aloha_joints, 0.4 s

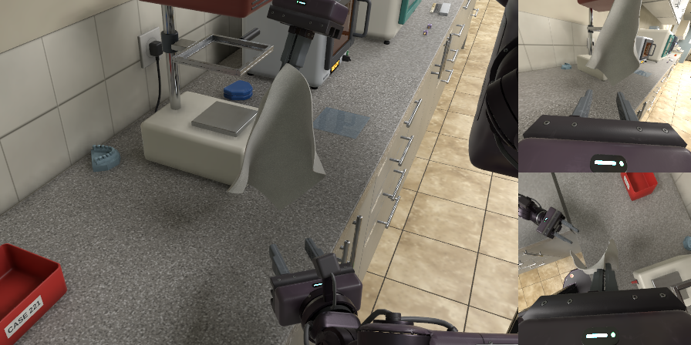R joints 119 6 -85 92 -70 22 -68, 419 165 323, 11 42 -90, 97 -26 -1, 2. L joints -48 30 51 115 -68 42 -159, 329 335 129, 64 -76 -12, -76 -65 1, 44. Torso joints 794. Camera 144 852 647, 35 -74 -57, -90 -43 2
[-0.832, 0.519, 0.888, 2.005, -1.189, 0.725, -2.782, 0.40, 2.069, 0.107, -1.486, 1.600, -1.221, 0.378, -1.190, 0.02, 0.794]

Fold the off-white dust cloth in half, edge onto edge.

[-0.834, 0.522, 0.881, 1.993, -1.191, 0.745, -2.803, 0.40, 2.081, 0.096, -1.489, 1.587, -1.232, 0.387, -1.193, 0.00, 0.794]
